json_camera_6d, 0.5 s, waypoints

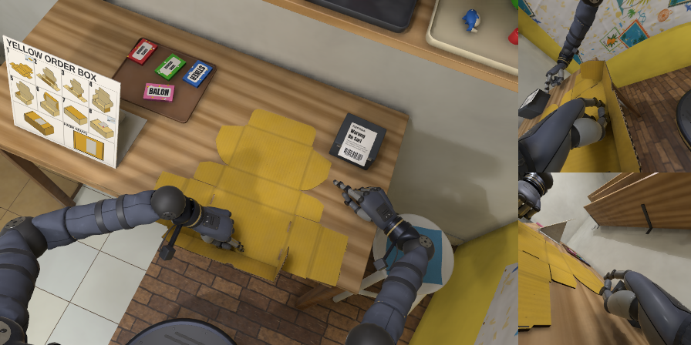R 242 70 1081, -49 -21 85, -40 -81 -43, 0, tips 32 78 94, 29 110 121, 6 40 64, -10 38 58, -22 38 55. L -106 174 1012, -7 40 91, -99 -17 0, 0, tips 32 -78 95, 28 -111 121, 5 -41 64, -10 -37 58, -22 -37 55. Base. Camera 1812, 8 -40 -91
{"right": {"position": [0.242, 0.070, 1.081], "rotation": [-0.774, 0.554, -0.307, -0.404, -0.805, -0.434], "gripper": 0.000, "thumb": [0.032, 0.078, 0.094], "index": [0.029, 0.110, 0.121], "middle": [0.006, 0.040, 0.064], "ring": [-0.010, 0.038, 0.058], "little": [-0.022, 0.038, 0.055]}, "left": {"position": [-0.106, 0.174, 1.012], "rotation": [-0.155, 0.899, -0.409, -0.986, -0.168, 0.003], "gripper": 0.000, "thumb": [0.032, -0.078, 0.095], "index": [0.028, -0.111, 0.121], "middle": [0.005, -0.041, 0.064], "ring": [-0.010, -0.037, 0.058], "little": [-0.022, -0.037, 0.055]}, "base": [0.000, 0.000, 0.000]}

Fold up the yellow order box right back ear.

{"right": {"position": [0.242, 0.071, 1.082], "rotation": [-0.774, 0.553, -0.308, -0.404, -0.806, -0.434], "gripper": 0.000, "thumb": [0.032, 0.078, 0.094], "index": [0.029, 0.110, 0.121], "middle": [0.006, 0.041, 0.064], "ring": [-0.010, 0.038, 0.058], "little": [-0.021, 0.038, 0.055]}, "left": {"position": [-0.107, 0.180, 1.024], "rotation": [-0.157, 0.898, -0.410, -0.985, -0.173, -0.002], "gripper": 0.000, "thumb": [0.033, -0.078, 0.095], "index": [0.029, -0.110, 0.122], "middle": [0.005, -0.041, 0.064], "ring": [-0.010, -0.038, 0.058], "little": [-0.022, -0.037, 0.054]}, "base": [0.000, 0.000, 0.000]}
